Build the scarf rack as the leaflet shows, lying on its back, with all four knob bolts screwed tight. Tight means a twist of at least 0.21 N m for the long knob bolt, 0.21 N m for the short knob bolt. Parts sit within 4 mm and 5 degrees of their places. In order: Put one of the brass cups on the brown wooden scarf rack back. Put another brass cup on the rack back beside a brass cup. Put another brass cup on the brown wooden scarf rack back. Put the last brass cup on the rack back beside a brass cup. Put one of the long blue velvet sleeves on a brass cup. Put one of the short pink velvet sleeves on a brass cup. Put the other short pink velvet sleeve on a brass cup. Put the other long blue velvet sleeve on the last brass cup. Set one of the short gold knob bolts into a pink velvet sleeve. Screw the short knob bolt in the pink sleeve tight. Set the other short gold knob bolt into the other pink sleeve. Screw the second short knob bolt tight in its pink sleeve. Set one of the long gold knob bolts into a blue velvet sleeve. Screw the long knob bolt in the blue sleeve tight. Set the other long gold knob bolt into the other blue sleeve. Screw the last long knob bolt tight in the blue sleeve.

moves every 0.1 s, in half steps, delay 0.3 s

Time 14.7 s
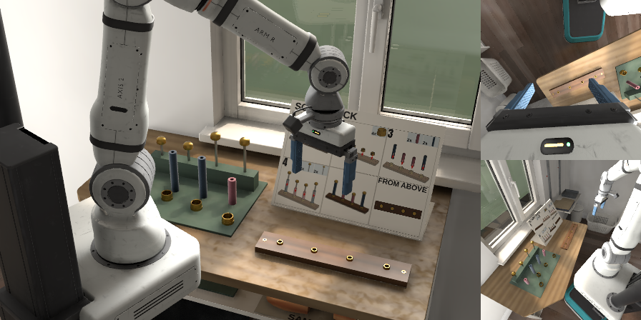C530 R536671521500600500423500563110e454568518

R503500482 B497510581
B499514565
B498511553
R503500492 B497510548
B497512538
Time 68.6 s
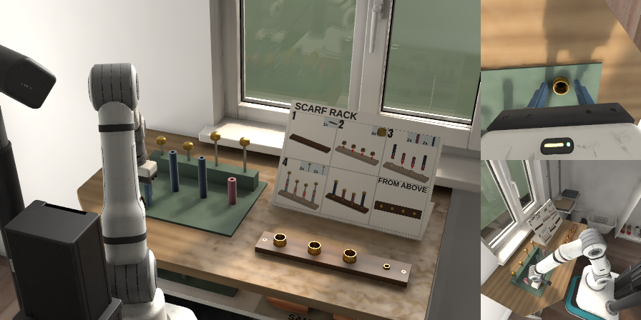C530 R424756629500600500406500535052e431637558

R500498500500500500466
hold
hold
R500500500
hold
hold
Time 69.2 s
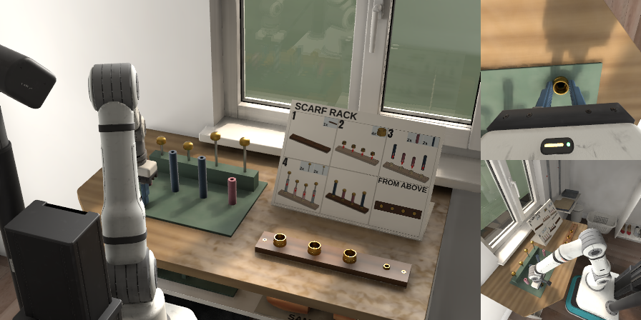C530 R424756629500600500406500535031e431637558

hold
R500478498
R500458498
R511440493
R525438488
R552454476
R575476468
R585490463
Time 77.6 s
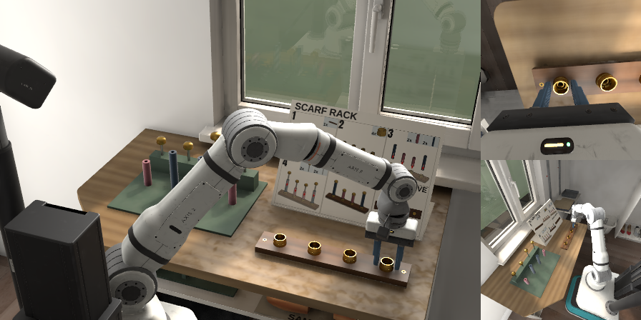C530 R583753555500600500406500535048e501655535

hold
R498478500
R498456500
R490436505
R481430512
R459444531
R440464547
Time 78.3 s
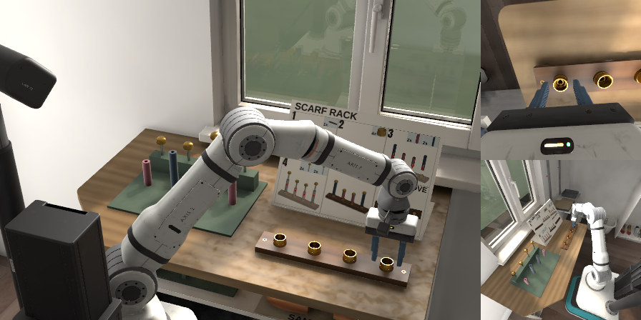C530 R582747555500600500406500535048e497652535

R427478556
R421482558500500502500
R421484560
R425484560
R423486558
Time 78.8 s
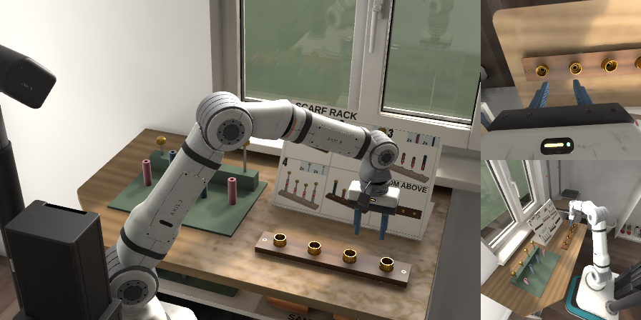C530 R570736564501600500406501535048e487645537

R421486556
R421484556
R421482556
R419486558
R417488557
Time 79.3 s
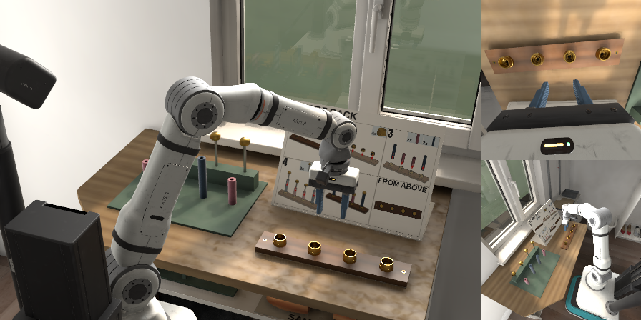C530 R547732581500600500406500535048e470638540

R419486560
R421486560
R423484560
R421484560
R419484560
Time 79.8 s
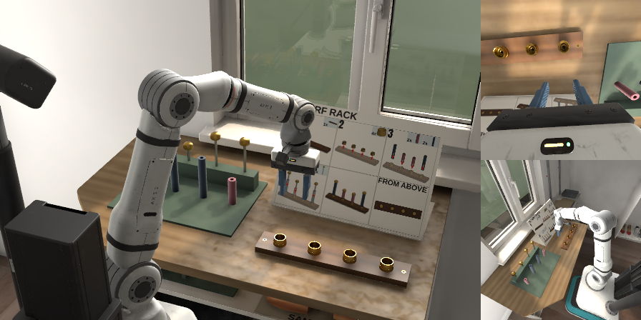C530 R525728597500600500406500535048e459634541

R417486559
R419486560
R421486560
R423486562
R423484562
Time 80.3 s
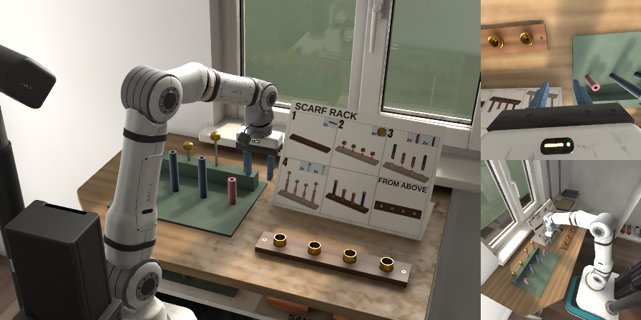C530 R503724613500600500406500535048e451633543

R423484558
R421490554
R426500548
R434510541
R451510530
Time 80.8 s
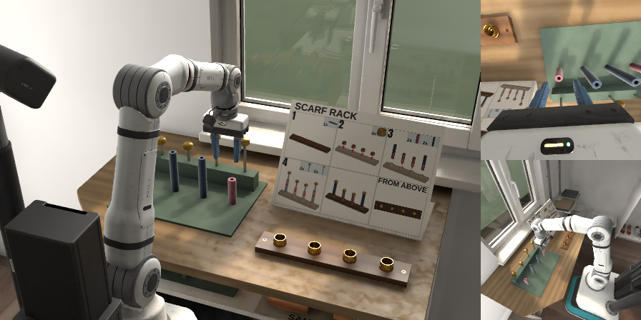C530 R484720628500600500406500535048e448634547

R470508520
R485504511
R496502504
hold
hold
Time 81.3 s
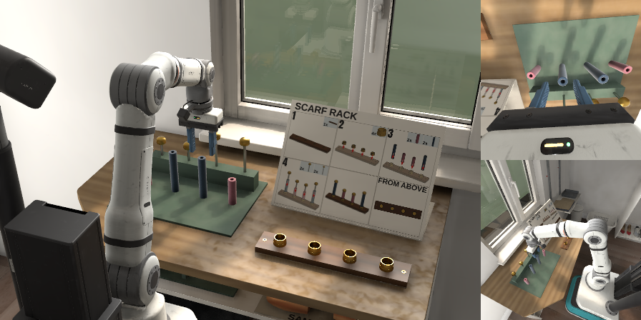C530 R469722638500600500406500535048e445635552

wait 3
R500508500
R500520500
R502532500
R502538502
R502542502
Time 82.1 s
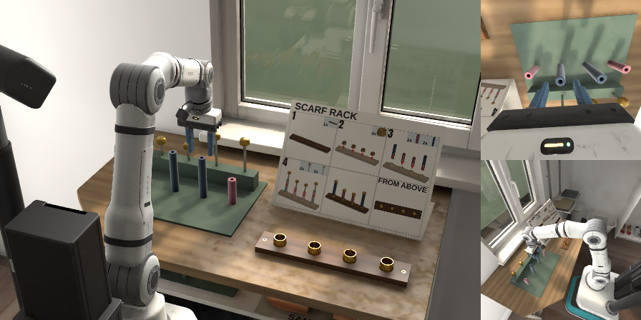C530 R468722638500600500406500535048e445635553

R500540500
R500528498
R500516498
R500508498
hold
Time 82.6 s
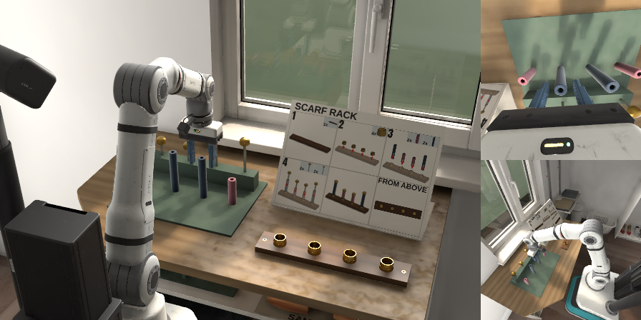C530 R469733638500600500406500535048e446637556

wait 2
R500500500500500500460
R500500500500500500460
R500500500500500500460
R500500500500500500460
R500500500500500500462
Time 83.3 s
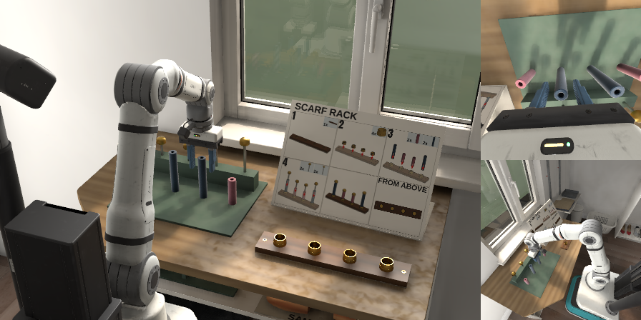C530 R469735638500600500406500535048e446637557

hold
hold
hold
hold
hold
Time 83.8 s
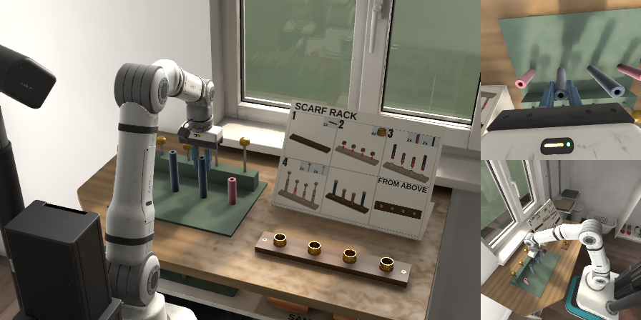C530 R469735638500600500406500535023e446637557

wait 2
R500480500
R502458498
R510448481
R522448458
R534454432
R536464423
R541470421
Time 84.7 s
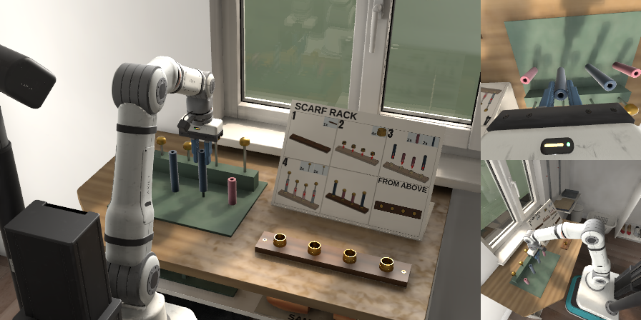C530 R469728637499600501406499535023e445636553

R546474424
R558484434
R571492444
R578498450
R578500452
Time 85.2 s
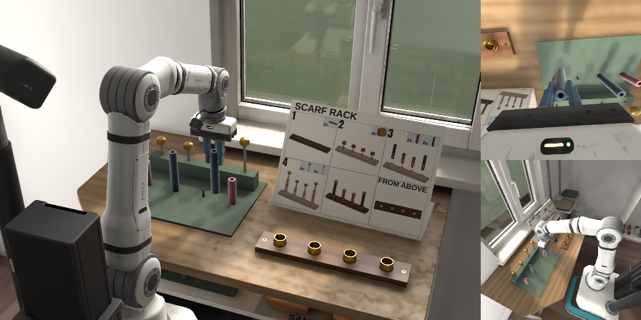C530 R480718617499600500406499535023e443631536

R578500454
R580502454
R580502454
R580500454
R580500454
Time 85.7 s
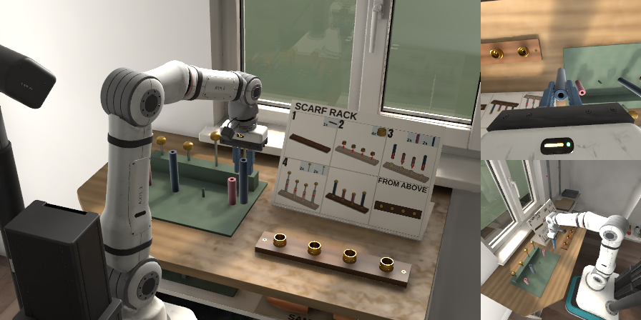C530 R500717603499600500406499535023e446631533

R580500452
R580502452
R580502452
R580500450
R580496448
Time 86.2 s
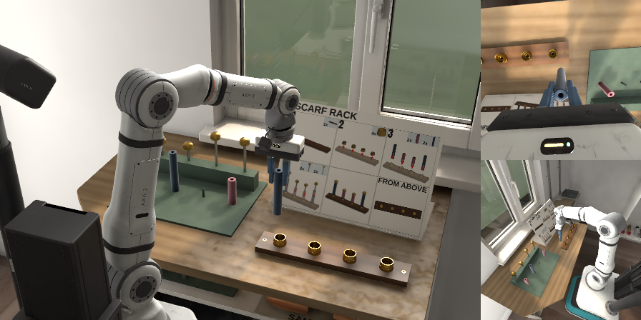C530 R521718591499600500406499535023e453632534

R580498450
R580502454
R578502454
R578502452
R578502452
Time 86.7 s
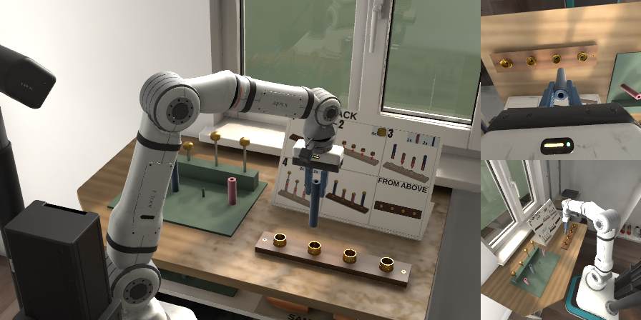C530 R545718576499600500406499535023e467636535

R580502452
R580500452
R578502454
R569514461
R557524468
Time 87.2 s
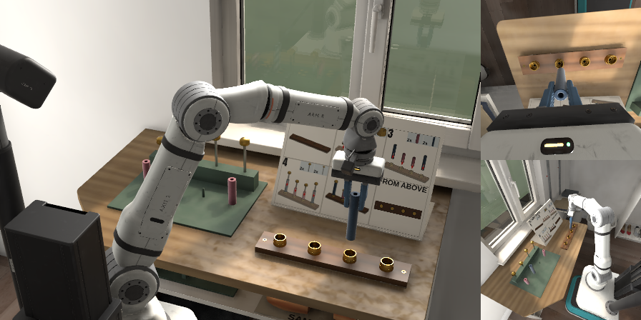C530 R567718563499600500406499535023e482642534

R540526481
R523520490
R510512497
hold
hold
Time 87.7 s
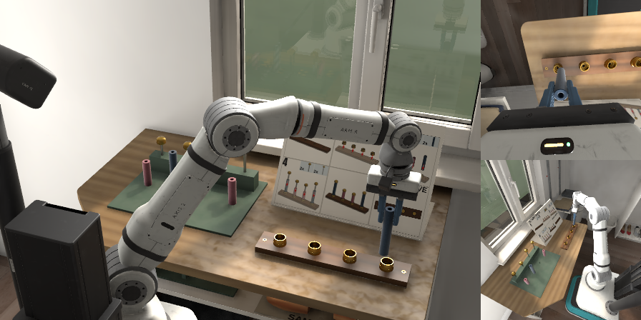C530 R581722555499600500406499535023e492648534

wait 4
R500500500
R500504500
R500506498
R502504498
hold
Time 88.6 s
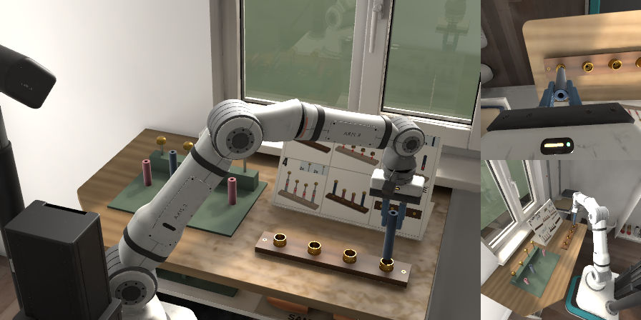C530 R583724555500600500406500535023e494649534

hold
hold
R498502500
R500504500
R500506500
R500506500
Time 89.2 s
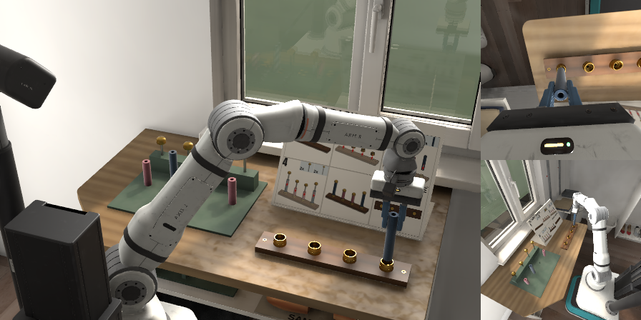C530 R583725554500600500406500535023e494649534

R500506500
R500506500
R498508500
R498508500
R500506500
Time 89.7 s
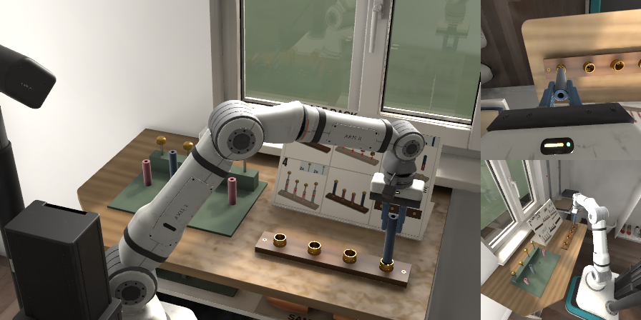C530 R583727554500600500406500535023e494650534

R500506500
R500506500
R500506500
R500508500
R500508500
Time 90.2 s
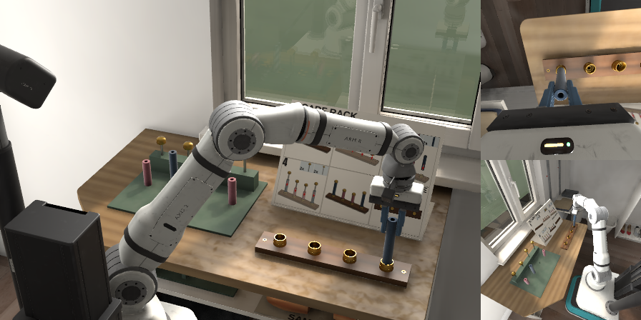C530 R583729554500600500406500535023e494650534

hold
hold
R500502500500500500526
hold
hold
hold
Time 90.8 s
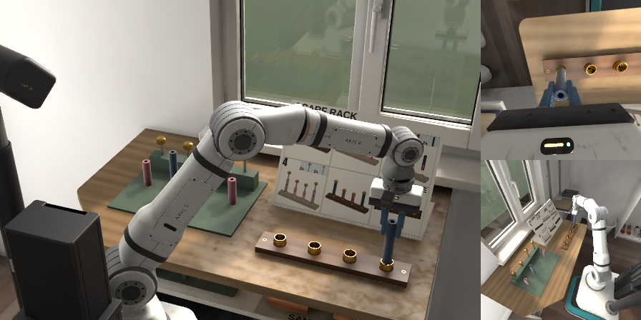C530 R583730554500600500406500535023e495650534

R500500500
hold
hold
hold
hold
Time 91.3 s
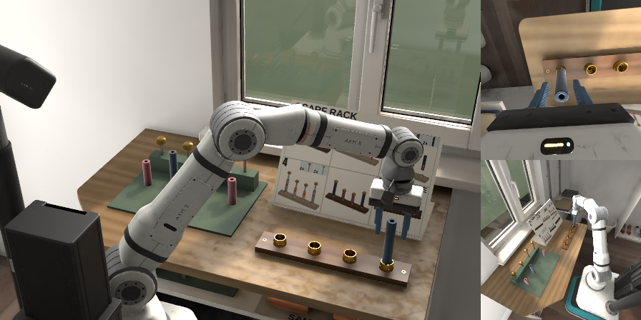C530 R583730554500600500406500535049e495650534

hold
R500478500
R498452500
R494428502
R485424509
R462444525
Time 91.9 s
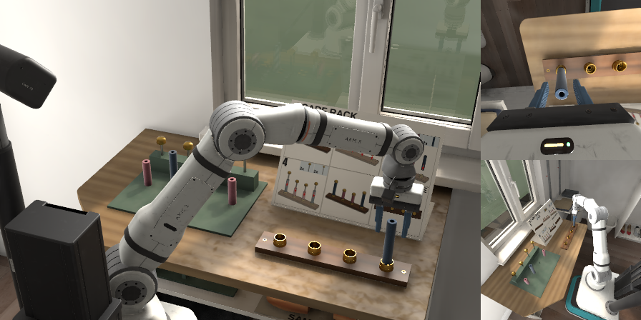C530 R583726554500600500406500535049e494649534

R435474539
R416496547
R410504549
R408506551
R408506551
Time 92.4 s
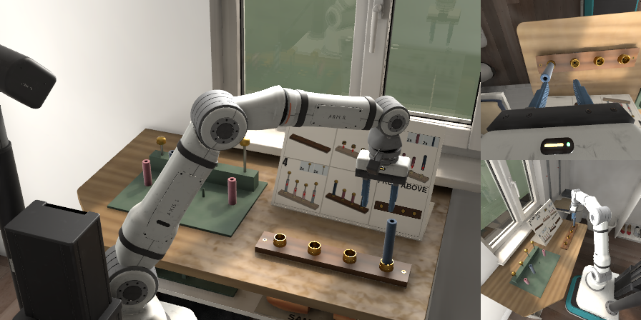C530 R570714562500600500406500535049e482642534

R408504549
R410502549
R412502551
R413502553
R411502555
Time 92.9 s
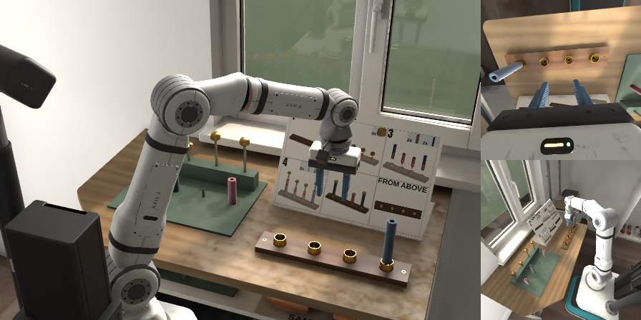C530 R547716574500600500406500535049e468636535

R409504557
R415512561
R424522566
R438530575
R445534580
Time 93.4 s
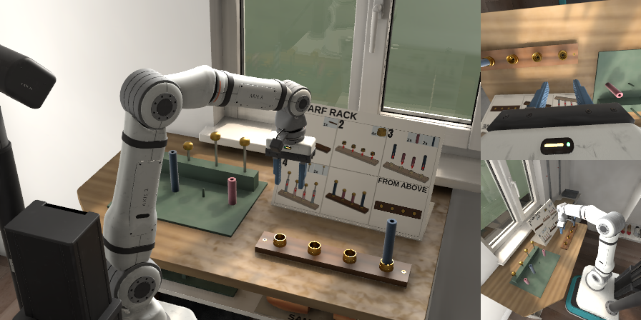C530 R521717591500600500406500535049e453632534

R447538582
R445538582
R443538580
R444538576
R444534568
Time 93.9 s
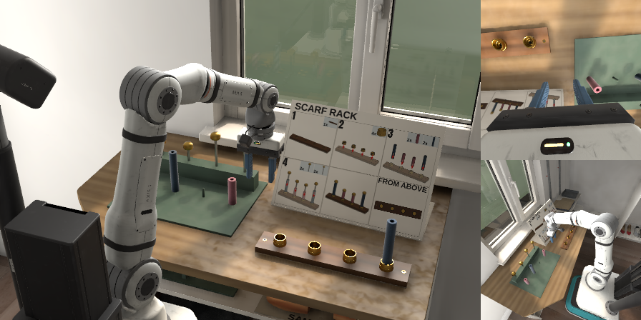C530 R507726610500600499406500535049e453633541

R445528556
R457518537
R472510522
R487504511
hold
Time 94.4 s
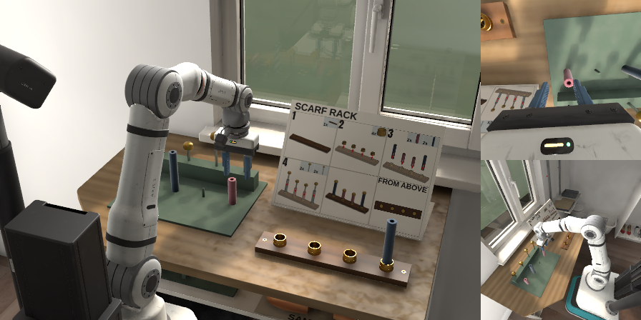C530 R491735628500600499406500535049e453637553

hold
hold
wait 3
R500510500
R502522500
R502536502
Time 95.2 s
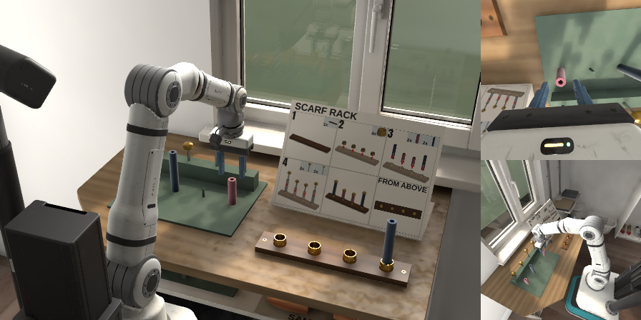C530 R489735629500600500406500535049e452637554

R502542502
R500534502
R500522498
hold
hold
